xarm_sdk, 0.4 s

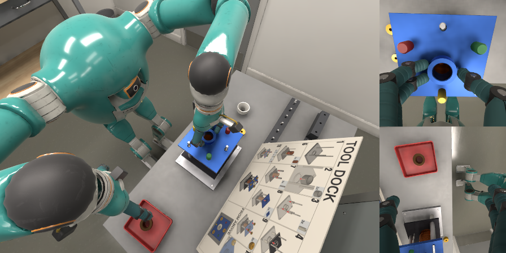R 458 -251 226, -16 1 -99, -99 1 16, 126, tips 0 -75 146, 12 74 146, -12 74 147. L 518 0 176, 3 -1 -100, -3 -100 1, 42, tips 0 30 145, 12 -29 147, -12 -28 146. Base. Camera 626 -185 634, -32 34 -88, 79 61 -6
right.set_servo_cartesian([457.9, -250.9, 226.1, 170.8, 0.4, -90.7])
right.set_gripper_position(850)
right.move_thumb(0.0, -75.3, 145.6)
right.move_index(11.5, 74.3, 146.3)
right.move_middle(-11.5, 73.6, 146.9)
left.set_servo_cartesian([517.9, 0.0, 175.7, 179.6, -1.9, -2.0])
left.set_gripper_position(280)
left.move_thumb(0.0, 30.3, 145.2)
left.move_index(11.5, -28.8, 146.6)
left.move_middle(-11.5, -27.9, 146.2)
base.move(0.0, 0.0, 0.0)

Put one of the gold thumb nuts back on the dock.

right.set_servo_cartesian([457.8, -250.9, 226.2, 170.8, 0.4, -90.7])
right.move_thumb(0.0, -74.6, 145.5)
right.move_index(11.5, 74.2, 146.4)
right.move_middle(-11.5, 73.5, 147.0)
left.set_servo_cartesian([515.3, 3.9, 208.7, 179.6, -1.9, -2.0])
left.set_gripper_position(352)
left.move_thumb(0.0, 35.5, 145.2)
left.move_index(11.5, -34.0, 146.6)
left.move_middle(-11.5, -34.1, 146.2)
base.move(0.1, 0.0, 0.0)
